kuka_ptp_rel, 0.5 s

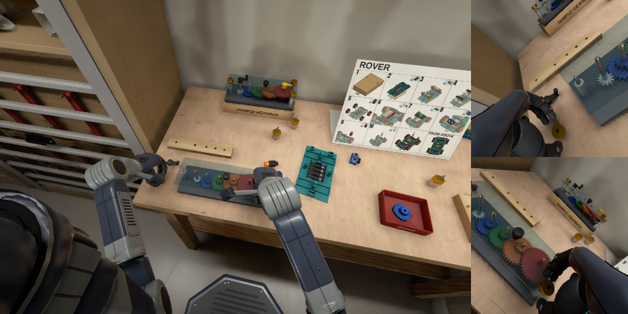R joints -69 7 31 107 -19 -79 23, 402 7 82, -1 -1 -100, 98 21 -1, 34, tips 15 23 124, 24 71 125, 6 72 125, -10 41 66, -21 39 60. L joints 92 -2 -56 104 21 -72 -38, 412 345 33, 0 0 -100, -100 1 0, 34, tips 15 -23 125, 24 -71 125, 6 -72 126, -10 -40 66, -21 -39 60. Torso joints 655. Base. Head 12 55. Camera 103 16 685, 56 12 -82, 21 -98 0

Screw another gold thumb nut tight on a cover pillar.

R: PTP_REL {A1 17.83, A2 7.58, A3 3.98, A4 -6.82, A5 37.04, A6 -10.69, A7 -69.19}
R: GRIP(33.3)
L: GRIP(33.9)
